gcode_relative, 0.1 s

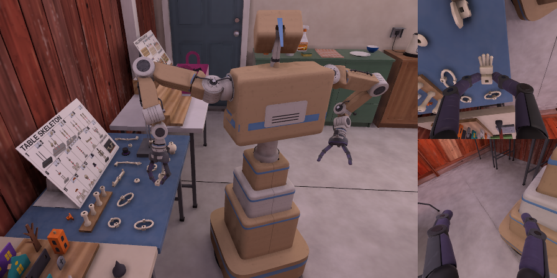R -113 -324 54, -65 56 -51, 74 62 -26, 126, tips 0 -74 146, 0 74 147. L -62 551 86, -21 13 -97, -55 -84 0, 17, tips 0 16 145, 0 -18 146. Base. Camera -1024 586 881, 82 -23 -53, -27 -96 -1

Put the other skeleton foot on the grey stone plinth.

T2 G91 G1 X11.9 Y8.3 Z16.8 A-0.4 B-0.1 C-6.4 S1.6
T2 M100 (thumb) 0.0 -1.1 -1.0
T2 M100 (index) 0.0 3.1 -2.0
